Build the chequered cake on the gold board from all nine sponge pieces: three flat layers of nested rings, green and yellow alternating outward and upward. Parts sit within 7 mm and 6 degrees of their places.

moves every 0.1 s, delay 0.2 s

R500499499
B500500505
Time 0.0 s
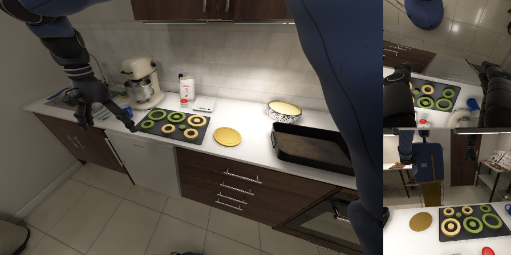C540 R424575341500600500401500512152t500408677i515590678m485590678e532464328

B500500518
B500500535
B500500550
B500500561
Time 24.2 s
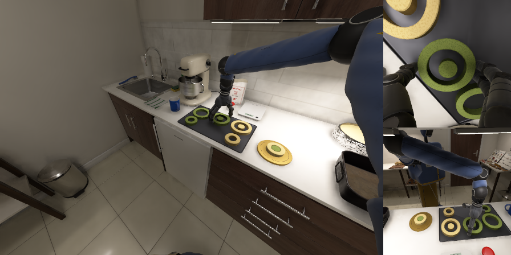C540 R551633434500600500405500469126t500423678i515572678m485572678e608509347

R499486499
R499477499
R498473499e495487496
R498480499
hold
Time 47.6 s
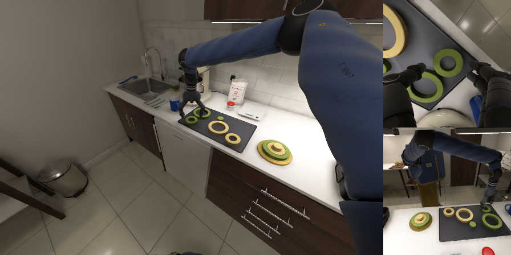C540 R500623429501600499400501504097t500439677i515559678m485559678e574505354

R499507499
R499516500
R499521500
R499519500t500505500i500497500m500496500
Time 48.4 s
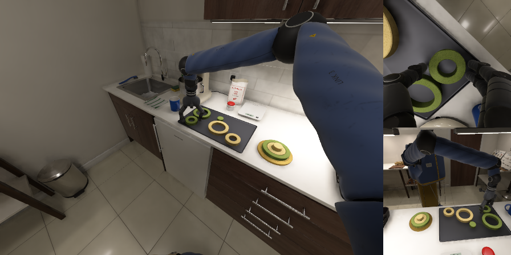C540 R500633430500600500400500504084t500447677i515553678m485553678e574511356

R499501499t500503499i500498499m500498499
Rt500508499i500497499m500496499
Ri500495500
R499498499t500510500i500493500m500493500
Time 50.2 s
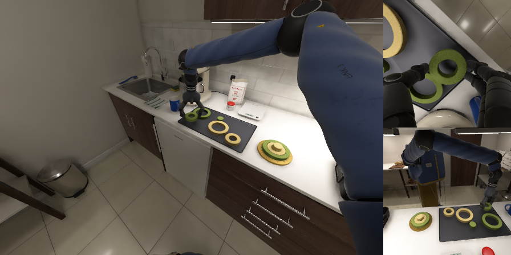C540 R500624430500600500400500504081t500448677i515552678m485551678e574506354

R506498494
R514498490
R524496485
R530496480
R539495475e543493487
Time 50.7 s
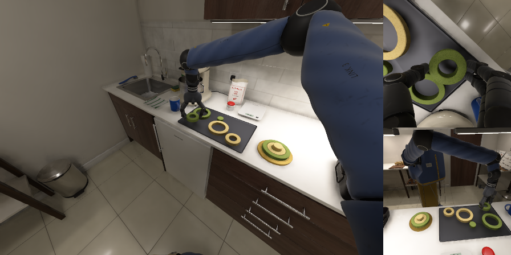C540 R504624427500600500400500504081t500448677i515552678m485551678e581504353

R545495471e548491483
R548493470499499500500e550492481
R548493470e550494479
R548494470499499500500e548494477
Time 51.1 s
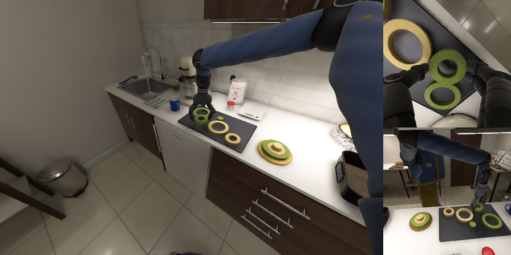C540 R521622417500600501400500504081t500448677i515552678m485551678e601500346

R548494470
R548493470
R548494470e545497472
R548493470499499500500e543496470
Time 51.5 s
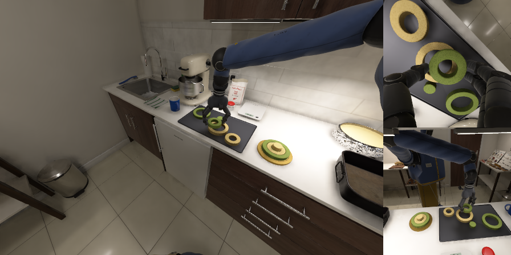C540 R541620405500600501400500502081t500448677i515552678m485551678e622498335

R547494470e542498469
R548494471e542500467
R548495470e540502466
R548494470e540503463
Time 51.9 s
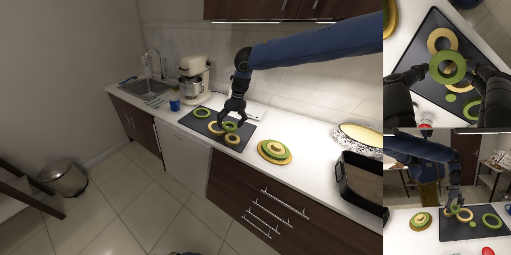C540 R561619393499600500400499501081t500448677i515552678m485551678e640496321

R548495470499499499500e539505462
R548496470e537506461
R547497470e537508460
R548498470e536509458
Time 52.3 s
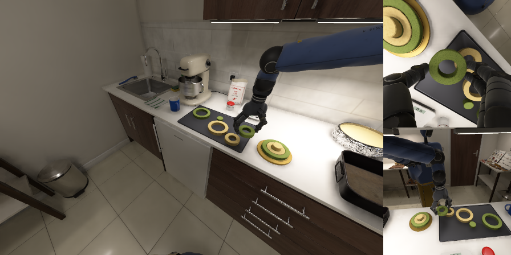C540 R581617380499600500400499500081t500448677i515552678m485551678e657497304

R547498471499499499500e534511458
R541499474e528512463
R533500478e522511470
R524500484e516509478
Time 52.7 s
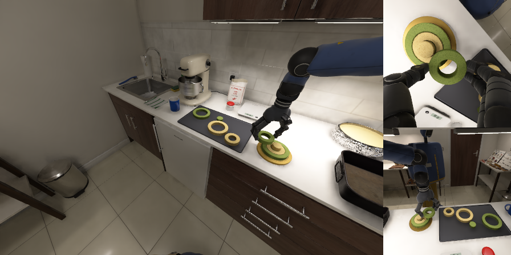C540 R601617369499600500400499499081t500448677i515552678m485551678e671501287

R515500489500499499500e511507485
R507499494e505503492
R502498498
hold
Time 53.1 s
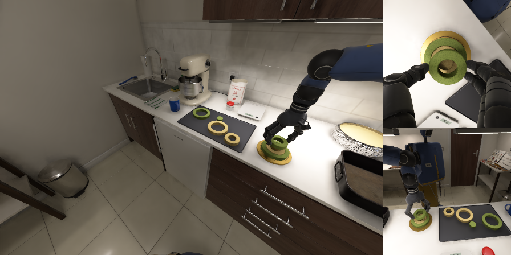C540 R611617363499600500400499498081t500448677i515552678m485551678e675504279

hold
hold
hold
hold
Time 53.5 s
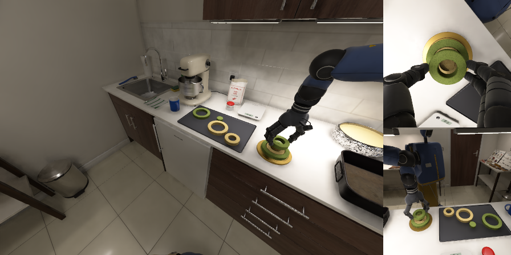C540 R611617363500600500400500498081t500448677i515552678m485551678e675503280

R499499500
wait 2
R499498499
hold
R499500498
R499503498
R499506498
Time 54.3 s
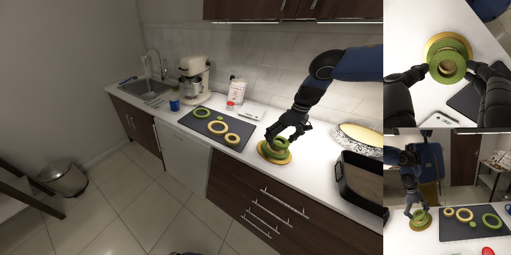C540 R611617363500600500400500498081t500448677i515552678m485551678e675504280

R499508499
R499510499
R499510499
R499509499t500504500i500496500m500496500
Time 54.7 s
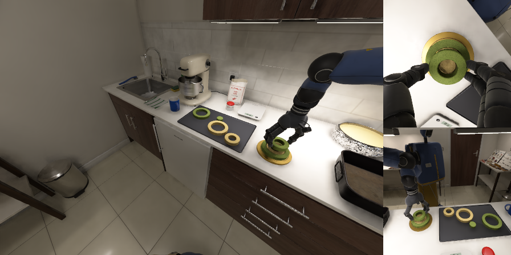C540 R611621363500600500400500498081t500448677i515552678m485551678e675505281

R499507499t500499500i500499500m500499500
R499505499t500499500i500502500m500502500
Rt500498500i500503500m500503500
Rt500497500i500504500m500504500
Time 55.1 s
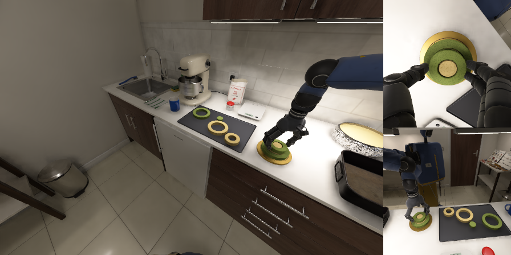C540 R612625363500600500400500498083t500446677i515552678m485552678e676508281

Rt500493500i500507500m500507500
Ri500505500
hold
R498495500t500497500i500503500m500503500
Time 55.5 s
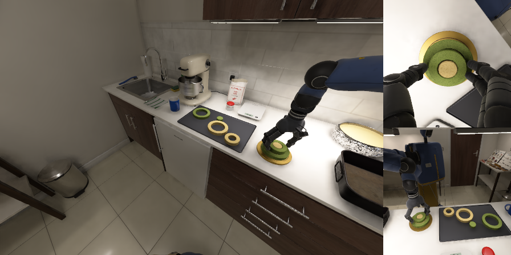C540 R612625363500600500400500498096t500440677i515558678m485558678e676508281

R498488499
R495482501t500494500i500506500m500505500e497492499
R487479507t500487500i500513500m500513500e492487506
R476480516t500480500i500520500m500520500e484485519
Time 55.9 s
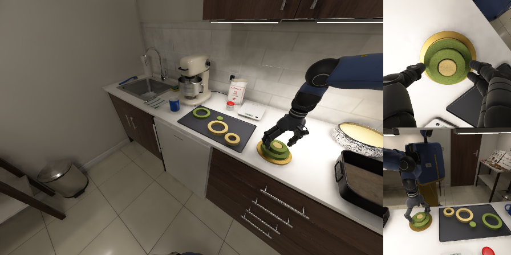C540 R611622363500600500400500498102t500437677i515562678m485562678e675506281

R464486524e477487532
R457492528e472489539
R454496530500499500500e469490541
R454498530e468494541
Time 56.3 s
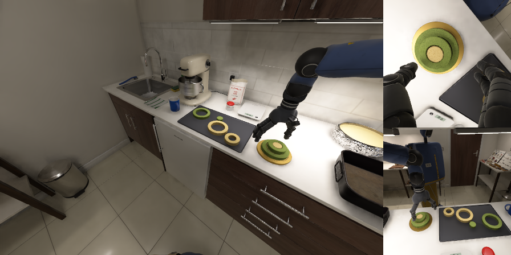C540 R598616372500600500400500498141t500417677i515581678m485581678e666499293

R454500530e468497540
R455502529e467499539
R455503529e466501537
R454504530501499501500e464503537
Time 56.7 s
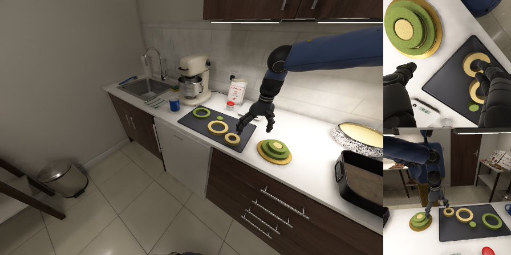C540 R580617385500600499400500498142t500417677i515581678m485581678e651496310

R454504530e464505536
R455504530501499500500e463506535
R455507529e461508534
R457508528e462509531
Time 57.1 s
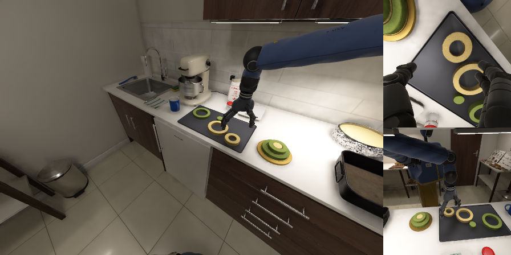C540 R561619397500600499400500497142t500417677i515581678m485581678e635497326

R463506524501499501500e468508525
R471505519
R479504513
R486503508
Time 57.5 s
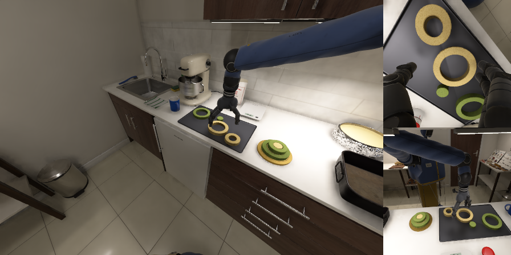C540 R547623408500600499400500495142t500417677i515581678m485581678e621499336

hold
hold
hold
R499506499
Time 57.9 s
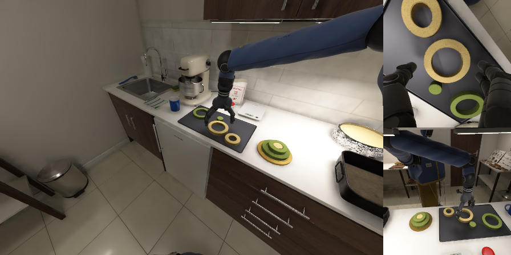C540 R543624410499600500400499496142t500417677i515581678m485581678e618500338

R499515499
R500520498
R500518499t500506500i500496500m500496500
R499512499t500514500i500488500m500489500
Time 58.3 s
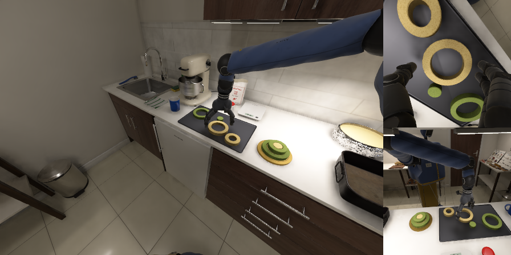C540 R543629410499600500400499496142t500417677i515581678m485581678e618503340

R498505499m500489500
R499501499i500489500m500489500
Rt500497500i500500501m500501500
R499500499t500501502i500498501m500499501
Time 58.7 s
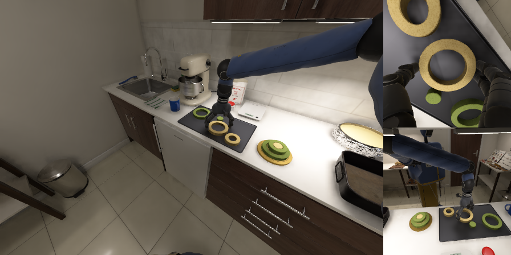C540 R543633410499600500400499496125t500425676i515573678m485573678e618506341

R499501499t500506502i500496501m500498501
R499500499t500507502m500495501e497499501
R499497499t500509501i500493501m500493501e497498500
R499492499m500492501
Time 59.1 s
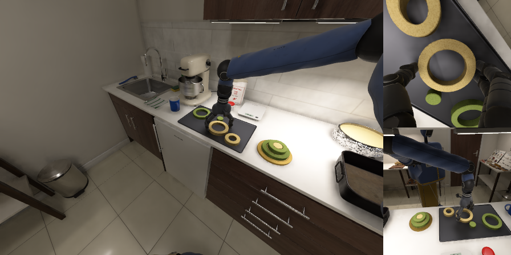C540 R543633410499600500400499496126t500425677i515573678m485573678e618506341

R499486499
R499477499
R498474498
R498481499
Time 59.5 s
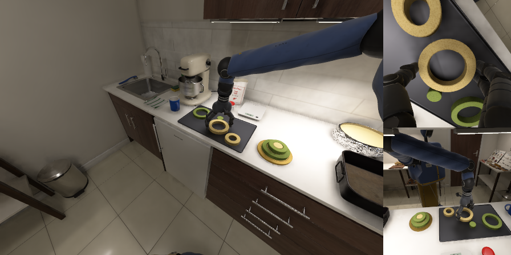C540 R543628410499600500400499495125t500425677i515573678m485572678e618502339

hold
hold
R499499499
R500498498
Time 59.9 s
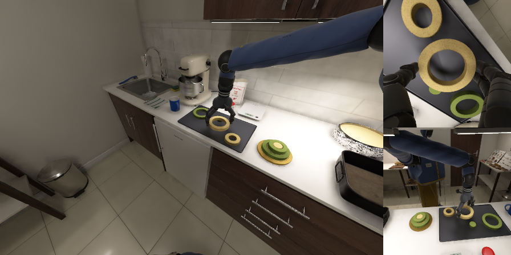C540 R543624410499600500400499495125t500425677i515573678m485572678e618500338

R506496494
R513495489
R522493483e520496487
R529492478e525494482
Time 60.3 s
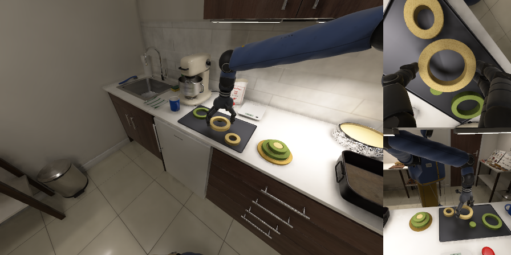C540 R546623408499600500400499495125t500425677i515573678m485572678e621500336

R537490473
R543490469
R546491467
R546491467499500499500e538497465
